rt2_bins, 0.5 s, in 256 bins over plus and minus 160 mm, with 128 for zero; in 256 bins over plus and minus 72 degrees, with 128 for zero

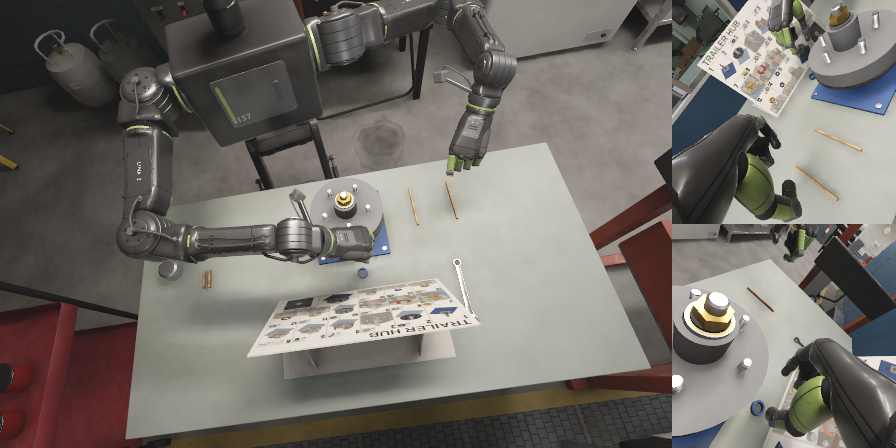R 443 108 983, 0 3 -100, 7 100 3, 29, tips 15 17 124, 15 77 125, 6 43 74, -10 40 66, -21 39 60. L 321 407 1015, 0 1 -100, -76 65 0, 27, tips 16 -18 107, 16 -76 108, 7 -43 74, -10 -40 66, -21 -39 60. Base. Camera 714 67 1761, -41 2 -91, 29 95 -11

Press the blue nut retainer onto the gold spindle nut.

0 147 126 65 128 128 140 179 128 128 128 128 128 128 128 128 128 128 128 128 128 128 128 128 128 128 128 128 128 181 128 128 128 128 128 128 128 128 128 128 128 128 128 128 128 128 128 128
